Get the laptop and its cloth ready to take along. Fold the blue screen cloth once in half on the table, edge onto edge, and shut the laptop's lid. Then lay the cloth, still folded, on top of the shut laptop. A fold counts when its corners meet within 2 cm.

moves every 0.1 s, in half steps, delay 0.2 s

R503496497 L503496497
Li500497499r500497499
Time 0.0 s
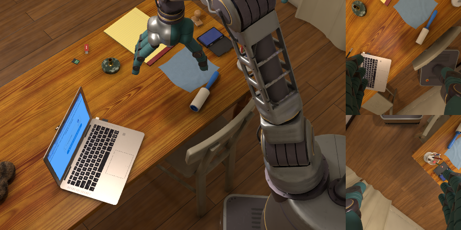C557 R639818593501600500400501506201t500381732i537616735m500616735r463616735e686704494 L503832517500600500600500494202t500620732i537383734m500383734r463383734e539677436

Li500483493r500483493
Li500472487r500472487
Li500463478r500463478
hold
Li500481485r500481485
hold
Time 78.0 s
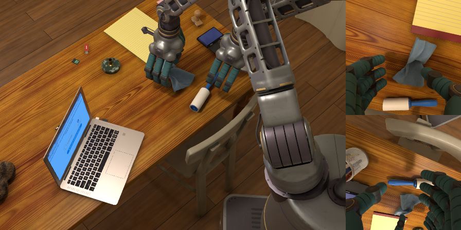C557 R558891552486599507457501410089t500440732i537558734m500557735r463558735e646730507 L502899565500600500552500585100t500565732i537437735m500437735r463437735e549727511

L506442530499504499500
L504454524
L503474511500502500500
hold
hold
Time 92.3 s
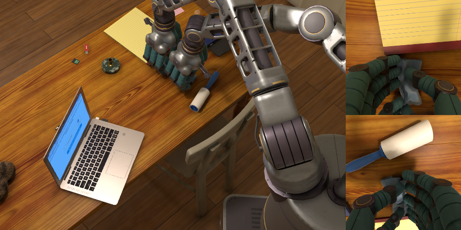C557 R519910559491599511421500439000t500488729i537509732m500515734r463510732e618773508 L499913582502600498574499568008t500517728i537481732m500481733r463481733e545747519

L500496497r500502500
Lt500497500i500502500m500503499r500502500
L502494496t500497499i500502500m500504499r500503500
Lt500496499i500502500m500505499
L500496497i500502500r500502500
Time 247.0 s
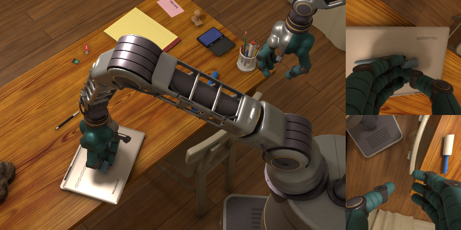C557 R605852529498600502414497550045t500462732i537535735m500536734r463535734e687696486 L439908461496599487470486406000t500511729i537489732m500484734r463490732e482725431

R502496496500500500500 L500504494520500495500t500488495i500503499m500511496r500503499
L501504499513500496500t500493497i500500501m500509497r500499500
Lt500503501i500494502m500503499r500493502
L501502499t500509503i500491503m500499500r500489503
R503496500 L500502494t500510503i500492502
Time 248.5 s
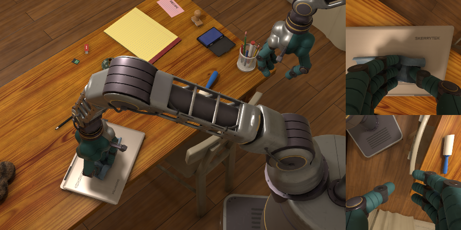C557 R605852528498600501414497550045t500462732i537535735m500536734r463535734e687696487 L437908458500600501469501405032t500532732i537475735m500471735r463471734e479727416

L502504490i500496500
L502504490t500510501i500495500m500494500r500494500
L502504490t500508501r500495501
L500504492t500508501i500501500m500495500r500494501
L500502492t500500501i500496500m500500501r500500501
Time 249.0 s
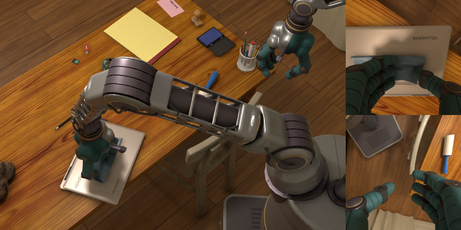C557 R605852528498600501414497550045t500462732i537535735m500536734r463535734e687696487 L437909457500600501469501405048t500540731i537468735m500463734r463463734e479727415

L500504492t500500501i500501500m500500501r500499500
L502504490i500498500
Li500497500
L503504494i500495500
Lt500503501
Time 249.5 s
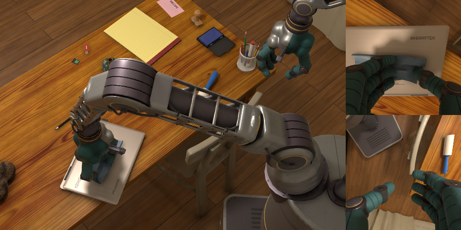C557 R605852528498600501414497550045t500462732i537535735m500536734r463535734e687696487 L437909456500600501469501405050t500539731i537466735m500461735r463462734e479726414

Lt500504501
hold
Lt500505501m500499500
hold
L502500496t500506501i500498500m500498500r500498501
L503488497t500506501
L501474499t500507501i500497500m500497500r500496501
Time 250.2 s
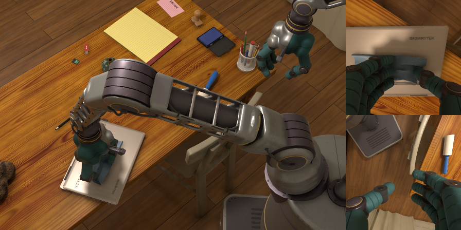C557 R605852528498600501414497550045t500462732i537535735m500536734r463535734e687696487 L437909455500600501469501405052t500541731i537461735m500461735r463461734e479727414

L499464501i500497500m500497500r500497500
L493460504t500501500
L480460517500500500500t500499500
L467460532
L458460540
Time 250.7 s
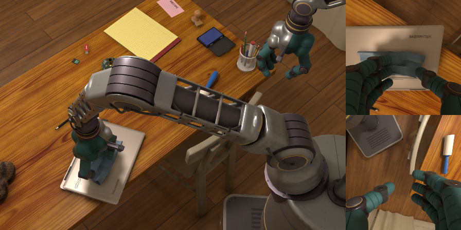C557 R605852528498600501414497550045t500462732i537535735m500536734r463535734e687696487 L435902456500600501469501405062t500547732i537457735m500457735r463457735e482722413

L455460540e491516508
L455460540499500501500e490516510
L457462536e491516514
L461464535
L467470526
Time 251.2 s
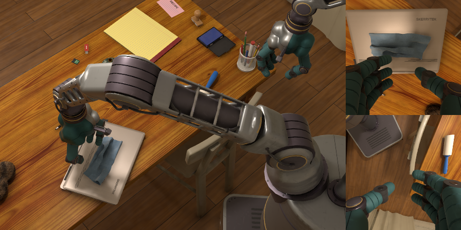C557 R604852528498600501414497550045t500462732i537535735m500536734r463535734e687696486 L424892466500600500469500405061t500546732i537457735m500457735r463457735e481723415

L481480515
hold
hold
hold
L506498497500492500500t500496500i500503500m500503500r500503500
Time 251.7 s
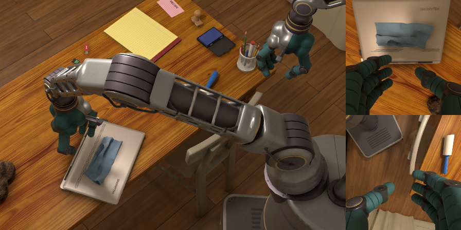C557 R605852528498600501414497550045t500462732i537535735m500536734r463535734e687696486 L418888471500600500469500405061t500546732i537457735m500457735r463457735e480725417

L510502496500482500500t500491500i500509500m500509500r500509500
L516506496501474501500t500487500i500512500m500512500r500513500
L520506495501468501500t500487500i500512500m500512500r500513500
L523506495501464501500t500487500i500512500m500512500r500513500
L523506492503462500500t500487500i500512500m500512500r500513500
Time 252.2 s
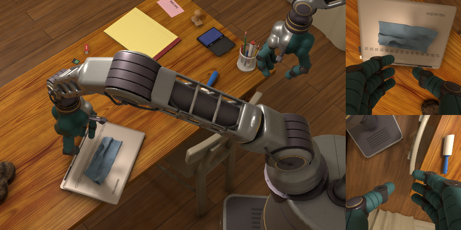C557 R604852529498600501414497550045t500462732i537535735m500536734r463535734e687697486 L420889471500600500483500401042t500537732i537467735m500466735r463467735e481724418

L521508493503462500500t500492500i500507500m500507500r500506500
L521508493501464501500t500494498i500503499m500503499r500503499
L523508495500464500500t500497500i500502500m500502500r500503500
L523506495500464500500t500497499i500502500m500502500r500502500
L521506493501464499500t500491497i500505499m500505499r500505499
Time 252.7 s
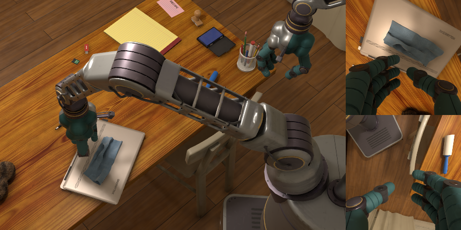C557 R605852528498600501414497550045t500462732i537535735m500536734r463535734e687697486 L426892470498600502518502402016t500523732i537479734m500479734r463480735e483720421

L523508492503464500500t500498500i500502500m500502500r500502500
L523508492501462501500t500499500i500501500m500501500r500502500
L523508495500462500500t500495498i500504499m500504499r500504499
L521506496500464500500t500501501i500501500m500501500r500501500e500502514
L521508493501464499500t500497499i500503499m500502499r500503499e500502511
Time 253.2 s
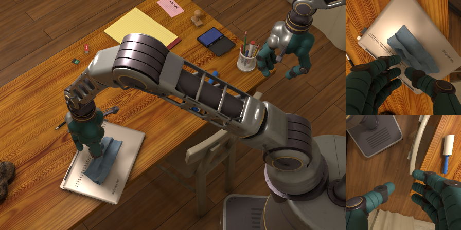C557 R605852528498600501414497550045t500462732i537535735m500536734r463535734e687697486 L431895469497600502550503414008t500518731i537482734m500482734r463483735e485718426

L523508492501464501500t500503502i500499501m500500501r500498501e502500517
L523508495501464501500e504500521
L524506496501464501500
L523506495501464499500t500502501r500499500
L523508492501462499500
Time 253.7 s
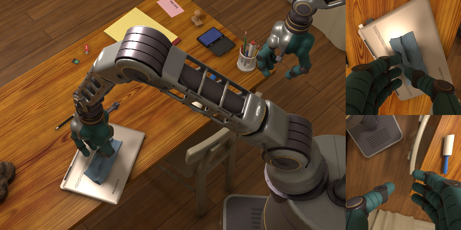C557 R605852528498600501414497550045t500462732i537535735m500536734r463535734e687696486 L436899467496600502576505436006t500518731i537483735m500483735r463484735e487717430

L520508495501464501500
L519508493500468500500
L516508496500472500500
L511514497500482500500
L509518497
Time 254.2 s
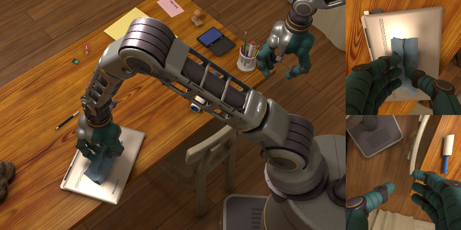C557 R605852529498600501414497550045t500462732i537535735m500536734r463535734e687696486 L441902466495600502593505464007t500519732i537483735m500484735r463484735e489716435

L506522497
L503522497
L501518499500500500500
L501510499500500497500
L501502499
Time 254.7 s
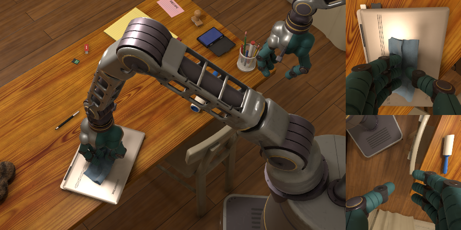C557 R605852528498600501414497550045t500462732i537535735m500536734r463535734e687696486 L442908466495600502595505469007t500519732i537483735m500484735r463484735e487719438

Lt500503500i500498500m500498500r500498500
L499500499t500504500m500497500
L497500500500500500500t500505500m500497500r500498500
L497500500t500506501i500497500m500495500r500497500
L497500500t500506501i500496500m500495500r500497500
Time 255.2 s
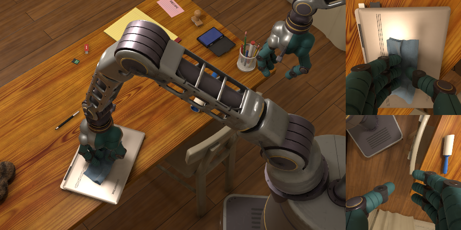C557 R605852528498600501414497550045t500462732i537535735m500536734r463535734e687696486 L442909466497600501595503469010t500520731i537482735m500482735r463482735e486721438

L497500500t500507501i500494500m500494500r500495500
L497500500500500500500t500508501i500495500m500494500
L497500500t500509501m500494500r500496500
L497500500
hold
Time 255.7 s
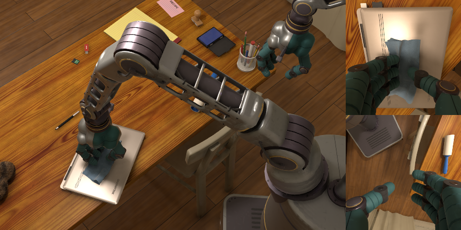C557 R605852528498600501414497550045t500462732i537535735m500536734r463535734e687696486 L441909467497600501595503469023t500526731i537476734m500475734r463477734e485722438

Lt500500501i500501500m500499500r500501500
Lt500495499i500502499m500502500r500503499
Lt500491498i500504499m500504500r500505499
Lt500490497i500504499m500505499r500505499
Lt500494498r500503499
Lt500498500m500501500r500501500
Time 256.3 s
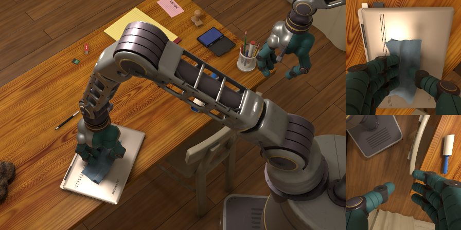C557 R605852528498600501414497550045t500462732i537535735m500536734r463535734e687696486 L440909467497600501595503469022t500525730i537478734m500475734r463479734e485722438

Lt500502502
Lt500503502i500499501m500499501r500499501
Lt500503501
Lt500503501m500499501
Lt500503501
Lt500503501
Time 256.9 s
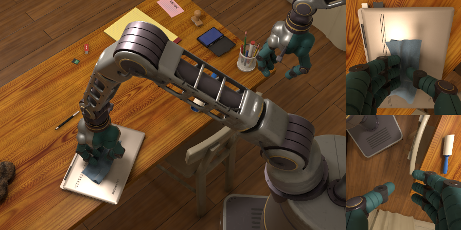C557 R605852528498600501414497550045t500462732i537535735m500536734r463535734e687696486 L440909467497600501595503469015t500521730i537479734m500478733r463481734e485722438

L503496497
L503486497r500499501
L501472499t500502501m500499501
L497460506
L494456511t500503501i500496501m500498501r500496500
L490460524m500499500
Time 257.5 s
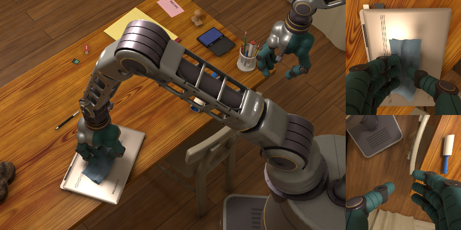C557 R604852528498600501414497550045t500462732i537535735m500536734r463535734e687696486 L440906467497600501595503469020t500525731i537479734m500477734r463479735e486720438

L484464532
L481468538
L484470532
L491478520
hold
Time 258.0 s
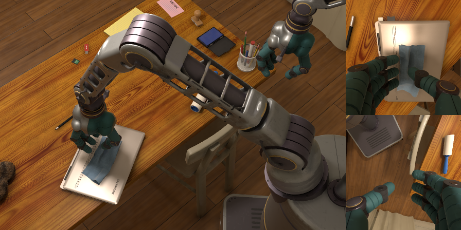C557 R604852529498600501414497550045t500462732i537535735m500536734r463535734e687696486 L436897474497600501595503469023t500527732i537476735m500476735r463476735e489716438

hold
hold
L507472504t500502500i500498500m500498500r500498500
L513446510t500508500i500492500m500493500r500493500
L517426514t500513500i500487500m500487500r500487500
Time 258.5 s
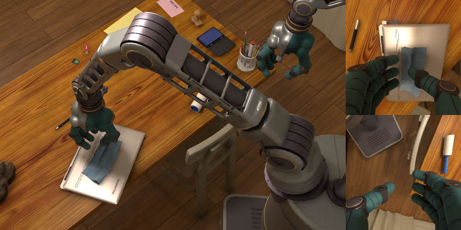C557 R605852528498600501414497550045t500462732i537535735m500536734r463535734e687696486 L436895476497600501595503469023t500527732i537476735m500475735r463475735e490716439

L521424513t500516500i500484500m500484500r500484500e530460488
L526426519t500512500
L532428522
L546434533
L557438539
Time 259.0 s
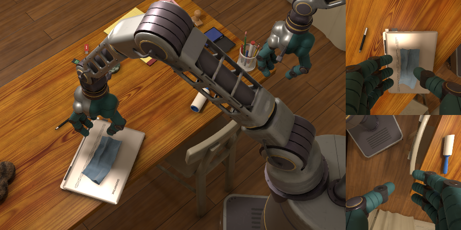C557 R605852528498600501414497550045t500462732i537535735m500536734r463535734e687696487 L441877481496600501595504469057t500543732i537458735m500459735r463459735e499705437

L567444547
L571450548
L574454551
L573456550
L574456548
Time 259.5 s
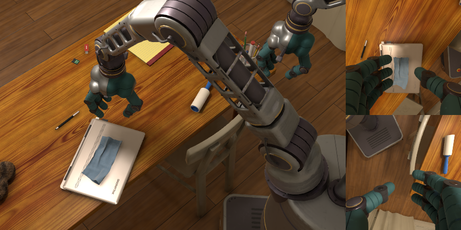C557 R605852528498600501414497550045t500462732i537535735m500536734r463535734e686696487 L456863492496600501595504469059t500545732i537457735m500457735r463457735e510694437

L573454550
L574454548
L573454550
L571456548
L567458547
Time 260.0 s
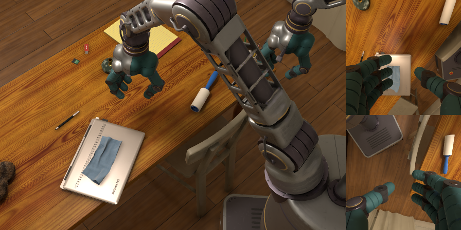C557 R605852528498600501414497550045t500462732i537535735m500536734r463535734e686696487 L475852505496600501595504469059t500545732i537457735m500457735r463457735e520687437

L554466537
L539476523
L521486510
hold
hold
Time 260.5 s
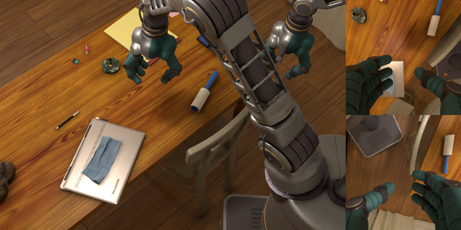C557 R605852529498600501414497550045t500462732i537535735m500536734r463535734e686696486 L488845514496600500595504469059t500545732i537457735m500457735r463457735e526684437

hold
L501496499
hold
hold
hold
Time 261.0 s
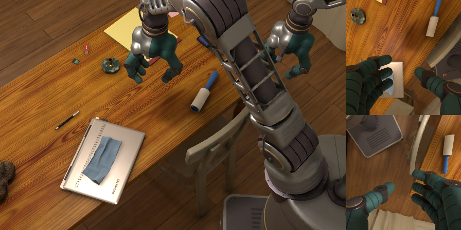C557 R605852528498600501414497550045t500462732i537535735m500536734r463535734e686696486 L489844515497600501595503469059t500545732i537457735m500457735r463457735e526684437

hold
hold
hold
hold
hold
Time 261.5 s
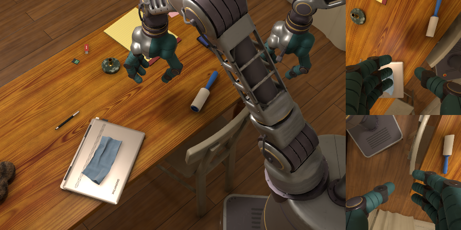C557 R605852528498600501414497550045t500462732i537535735m500536734r463535734e686696486 L489844515497600501595503469059t500545732i537457735m500457735r463457735e526684437

done
